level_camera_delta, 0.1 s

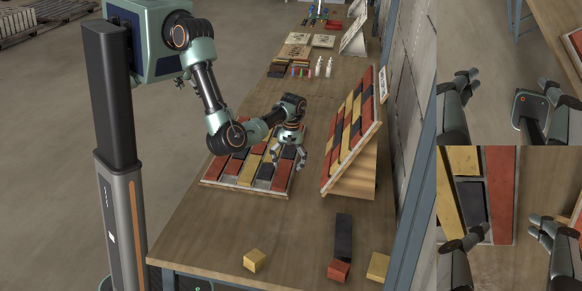R 255 850 1419, 0 100 0, 98 0 -22, 66, tips 0 -42 145, 12 41 147, -12 40 146. L -128 782 1963, 23 91 35, 72 8 -69, 102, tips 0 60 146, 12 -59 147, -12 -59 147. Base. Camera 1791, 0 48 88, 100 0 0

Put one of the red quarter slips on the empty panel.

R500500499500500500501t500500500i500500499m500500500 L500499499500500500501t500500500i500500500m500499500 B502484440
